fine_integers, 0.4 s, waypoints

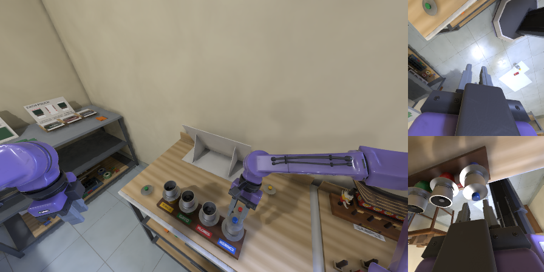R 356 -170 195, -26 31 -91, -74 -68 -2, 32. L 392 298 303, 0 0 -100, -99 -14 0, 21. Base. Camera 137 -16 713, 80 -14 -58, -18 -98 0
35594,-16998,19548,-26592,11586,5578,3241,39155,29801,30291,-23742,20529,-24,2146,0,0,0

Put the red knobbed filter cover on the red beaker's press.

42199,-22529,15923,-27919,10537,4536,4241,39146,29827,30283,-23742,20528,-25,2146,-2,2,-1
